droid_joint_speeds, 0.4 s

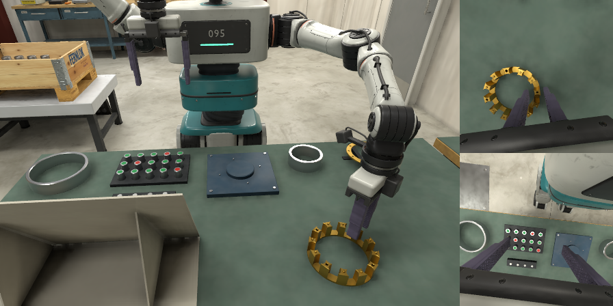R joints -19 141 56 131 -38 75 -112, 263 -154 1127, 0 0 -100, 0 100 0, 128. L joints 92 26 -110 41 106 -79 55, 628 310 906, 0 0 -100, -67 75 0, 36. Torso joints 387. Base. Camera 1078 24 1405, -84 1 -55, 2 100 -2

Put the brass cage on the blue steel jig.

[0.00, 0.00, 0.01, -0.02, 0.01, 0.02, -0.01, 0.00, -0.06, -0.03, -0.10, -0.06, 0.08, 0.11, -0.04, 0.74, -0.006, 0.000, 0.000, 0.000]
